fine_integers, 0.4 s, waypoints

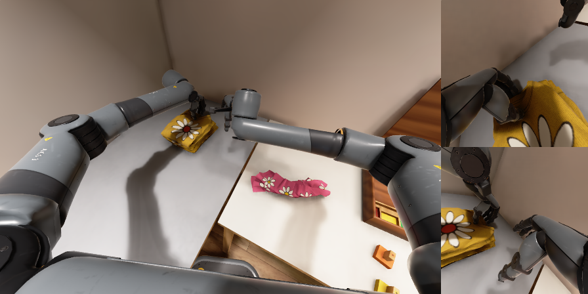R 638 39 929, 18 17 -97, 97 12 20, 94, tips 17 -8 123, 29 102 125, 6 102 125, -18 102 121. L 737 183 846, -10 2 -100, -93 34 10, 37, tips 17 -20 124, 26 -73 125, 6 -73 125, -15 -73 121. Base. Camera 126 8 1372, 62 7 -78, 11 -99 0
63825,3873,92896,20322,23327,3783,9356,1728,-800,12289,2862,10173,12460,560,10238,12465,-1754,10212,12134,73746,18348,84630,17598,-25173,-1079,3650,1670,-2025,12365,2594,-7335,12455,560,-7315,12452,-1494,-7322,12066,0,0,0

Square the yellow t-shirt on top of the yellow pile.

63822,3870,92897,20323,23327,3782,9365,1714,-809,12284,2873,10179,12458,560,10288,12470,-1769,10278,12136,73397,18468,84621,17575,-25145,-1226,2315,1751,-3080,12155,2541,-6718,12346,560,-6934,12349,-1469,-6692,12067,-2,3,-2
